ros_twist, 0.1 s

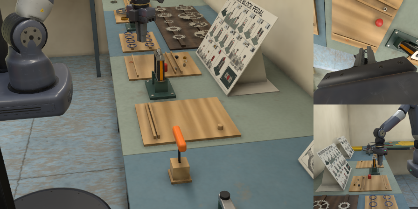R 443 197 987, 0 0 -100, 59 -81 0, 11. Base. Camera 295 -1205 1456, 13 87 -47, 99 -15 -2

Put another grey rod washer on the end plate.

twist: {linear: {x: 0.009, y: -0.127, z: 0.054}, angular: {x: 0.04, y: 0.01, z: 0.63}}
gripper: {position: 0.010}
cmd_vel: {linear: {x: 0.000, y: 0.000}, angular: {z: 0.00}}
